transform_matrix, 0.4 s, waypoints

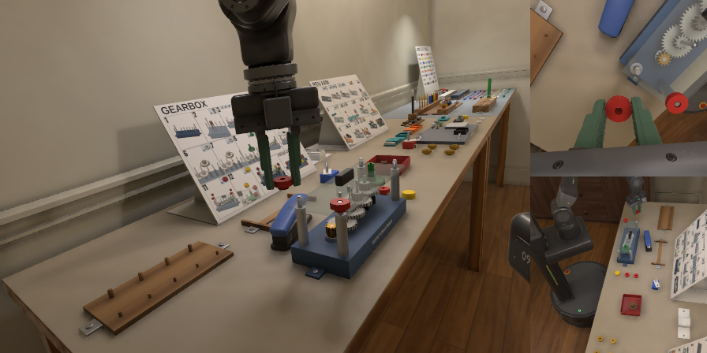R 479 -107 153, 0 1 -100, -98 -20 0, 27. Base. Camera 437 336 287, 14 -95 -28, -99 -11 -12
matrix: 0.198 -0.980 0.004 0.479 -0.980 -0.198 0.006 -0.107 -0.005 -0.005 -1.000 0.153; gripper: 0.027
base: 0.000 0.000 0.000

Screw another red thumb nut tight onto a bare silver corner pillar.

matrix: 0.801 -0.598 0.001 0.461 -0.598 -0.801 0.002 -0.140 0.000 -0.002 -1.000 0.136; gripper: 0.016
